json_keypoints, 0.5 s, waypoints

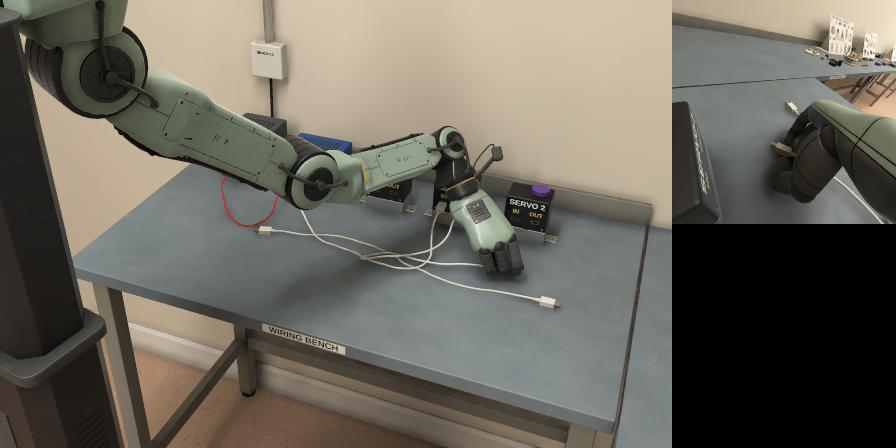R 683 -366 1, 25 -23 -94, -67 -74 0, 11, tips 22 35 129, 24 78 130, 8 53 90, -13 48 80. Base. Camera -501 -726 861, 71 45 -54, 53 -85 0
{"arm": {"points": [652.7, -338.3, 113.4, 693.3, -355.0, 0.6, 672.5, -377.8, 0.7], "thumb": [22.4, 35.3, 128.8], "index": [23.7, 77.9, 130.3], "middle": [7.6, 52.5, 89.8], "ring": [-13.4, 48.4, 80.0]}, "base": [0.0, 0.0, 0.000]}

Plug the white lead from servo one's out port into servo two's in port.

{"arm": {"points": [660.3, -329.8, 121.0, 700.8, -346.5, 8.2, 680.0, -369.3, 8.4], "thumb": [22.5, 35.1, 128.9], "index": [23.6, 78.1, 130.4], "middle": [7.6, 52.5, 89.9], "ring": [-13.4, 48.4, 80.1]}}
